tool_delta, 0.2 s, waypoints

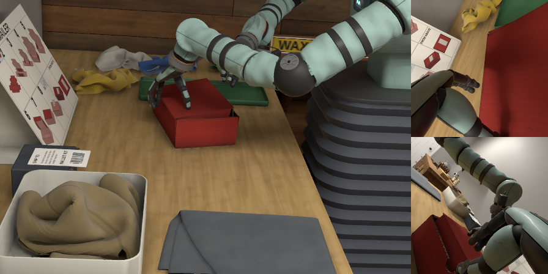R 96 515 1568, -28 82 -49, -42 -57 -71, 25, tips 13 5 104, 18 42 105, 4 42 105. L -45 563 1476, 17 98 -7, 84 -18 -51, 81, tips 14 8 102, 18 -89 104, 3 -90 105. Base. Camera 645, 3 40 92, 100 -7 0

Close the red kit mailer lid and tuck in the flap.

R492505502509500500492t500509500i500499500m500500500 L500499502501500500500t499498501i500500500m500501500 B500500500
